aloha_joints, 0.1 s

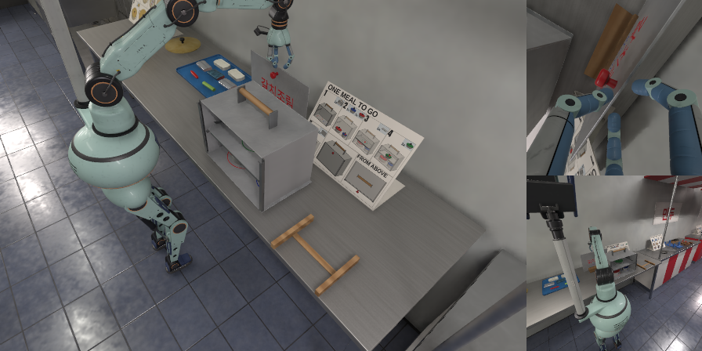R joints 16 44 49 1 82 -17, 620 -178 272, 0 0 -100, 100 1 0, 34, tips 0 -10 147, 28 17 147, -29 16 146. Torso joints 317. Base. Camera -165 -1133 938, 41 54 -73, 80 -59 1
[0.284, 0.775, 0.861, 0.022, 1.433, -0.298, 0.24, 0.000, -0.010, 0.147, 0.028, 0.017, 0.147, -0.029, 0.016, 0.146, 0.317, 0.000, 0.000, 0.000]

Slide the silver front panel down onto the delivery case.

[0.283, 0.777, 0.879, 0.022, 1.412, -0.298, 0.25, 0.000, -0.009, 0.147, 0.028, 0.016, 0.147, -0.029, 0.016, 0.146, 0.317, 0.000, 0.000, 0.000]
